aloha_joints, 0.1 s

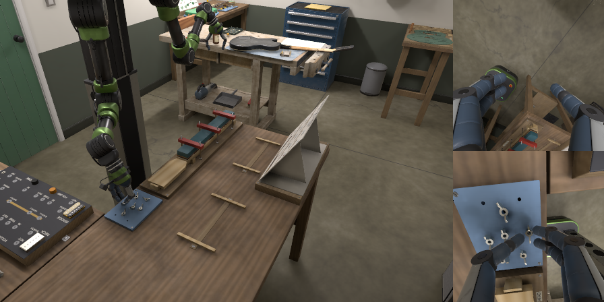R joints 50 -10 104 29 -70 126, 343 -460 907, -5 0 -100, -100 0 5, 13, tips 0 -15 144, 12 15 145, -12 15 146. L joints 98 19 110 39 -108 131, 78 700 1148, 0 0 -100, 87 50 0, 71, tips 0 45 145, 12 -43 146, -12 -44 146. Torso joints 782. Base. Camera 1129 -1088 1787, -39 72 -57, 88 48 2
[1.713, 0.336, 1.927, 0.676, -1.878, 2.288, 0.57, 0.000, 0.045, 0.145, 0.012, -0.043, 0.146, -0.012, -0.044, 0.146, 0.866, -0.182, 1.819, 0.507, -1.226, 2.200, 0.10, 0.000, -0.015, 0.144, 0.012, 0.015, 0.145, -0.012, 0.015, 0.146, 0.782, 0.000, 0.000, 0.000]

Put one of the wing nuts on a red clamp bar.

[1.713, 0.336, 1.927, 0.676, -1.878, 2.288, 0.57, 0.000, 0.046, 0.145, 0.012, -0.043, 0.146, -0.012, -0.043, 0.146, 0.866, -0.181, 1.812, 0.508, -1.220, 2.196, 0.16, 0.000, -0.019, 0.145, 0.012, 0.018, 0.146, -0.012, 0.018, 0.146, 0.782, 0.000, 0.000, 0.000]
